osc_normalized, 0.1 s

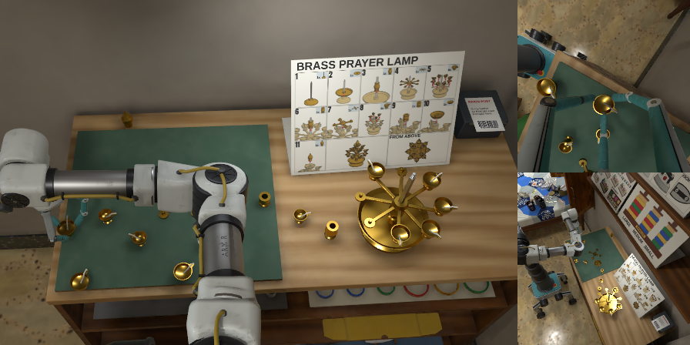R 492 144 60, 0 0 -100, 100 -1 0, 36, tips 0 -25 198, 21 12 199, -21 12 199. Base. Camera -124 -221 1183, 55 -6 -83, -7 -100 3

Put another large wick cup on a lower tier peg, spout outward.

[0.000, 0.000, 0.000, 0.000, 0.000, 0.000, 0.77, 0.000, 0.000, 0.000, 0.000, 0.000, 0.000, 0.000, 0.000, 0.000, 0.000, 0.000, 0.000]
